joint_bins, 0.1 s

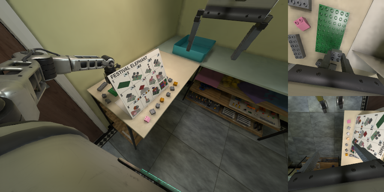R joints 104 12 -71 77 -80 114 -110, 444 -25 1219, 0 0 -100, 0 100 0, 110. L joints 69 58 -92 69 -93 67 0, 473 432 844, 0 0 -100, -21 -98 0, 30. Torso joints 478. Base. Head 25 50. Camera 110 33 1346, 58 27 -77, 42 -91 0

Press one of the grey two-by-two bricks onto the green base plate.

128 128 128 128 128 128 128 255 127 127 128 126 128 127 127 0 128 128 128 128 128 128
